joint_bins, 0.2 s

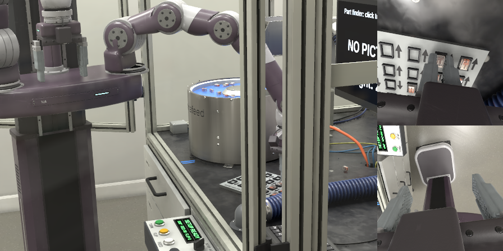R joints -19 1 5 120 0 55 19, 337 -93 402, 0 0 -100, 0 -100 0, 94. L joints 45 70 20 58 0 33 60, 405 530 31, 0 0 -100, 97 25 0, 12. Torso joints 778. Base. Camera 1789 -535 673, -85 46 -27, 48 88 -4

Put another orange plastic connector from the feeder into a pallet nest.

128 128 128 128 128 128 128 255 128 128 128 128 128 128 128 73 128 128 128 128
